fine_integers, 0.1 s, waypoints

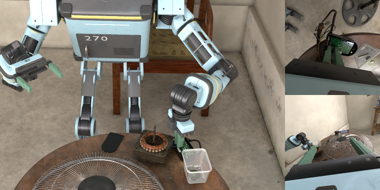R 508 -192 268, 75 66 -7, 66 -75 -4, 110. L 540 275 33, 0 -1 -100, 92 39 0, 10. Camera 1764 114 1135, -81 2 -59, 0 100 3
50781,-19151,26773,-18710,-6685,-17196,11000,54049,27510,3291,17298,26187,-80,1005

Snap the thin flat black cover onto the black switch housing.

50802,-19133,26760,-18712,-6686,-17191,11000,54179,27749,3205,17398,26063,-82,1000
